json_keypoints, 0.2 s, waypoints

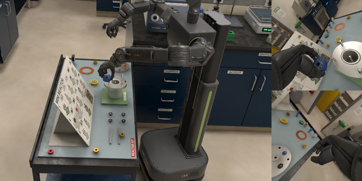R 411 -368 206, 0 -1 -100, 100 0 0, 14, tips 12 26 105, 19 52 106, 5 52 105, -8 34 56, -18 33 50. L 556 108 206, 1 0 -100, -74 67 0, 39, tips 13 -12 105, 20 -63 105, 5 -63 105, -9 -36 47, -18 -35 43. Base. Camera 903 1522 1146, -28 -77 -57, -95 29 8
{"right": {"points": [410.7, -367.6, 326.4, 394.5, -368.5, 206.3, 428.1, -368.4, 206.4], "thumb": [12.4, 25.9, 105.0], "index": [19.5, 52.1, 105.5], "middle": [5.5, 52.2, 105.2], "ring": [-8.0, 34.2, 55.8], "little": [-17.7, 32.9, 50.2]}, "left": {"points": [555.7, 107.9, 325.9, 534.7, 128.0, 205.8, 578.3, 88.6, 205.9], "thumb": [13.0, -11.8, 104.6], "index": [20.3, -62.8, 105.1], "middle": [5.3, -63.4, 105.4], "ring": [-8.7, -35.9, 46.6], "little": [-18.4, -35.1, 42.7]}, "base": [0.0, 0.0, 0.000]}

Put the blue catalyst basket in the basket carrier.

{"right": {"points": [410.7, -367.4, 326.5, 394.6, -368.3, 206.5, 428.1, -368.2, 206.6], "thumb": [12.3, 25.7, 105.0], "index": [19.6, 52.1, 105.8], "middle": [5.4, 52.0, 105.1], "ring": [-8.1, 34.2, 56.0], "little": [-17.6, 32.9, 50.3]}, "left": {"points": [528.4, 81.9, 342.2, 510.0, 94.4, 222.3, 545.7, 68.7, 222.2], "thumb": [13.5, -21.2, 103.8], "index": [19.8, -57.9, 104.2], "middle": [5.2, -58.1, 104.3], "ring": [-8.5, -35.7, 46.8], "little": [-18.2, -35.1, 42.6]}}
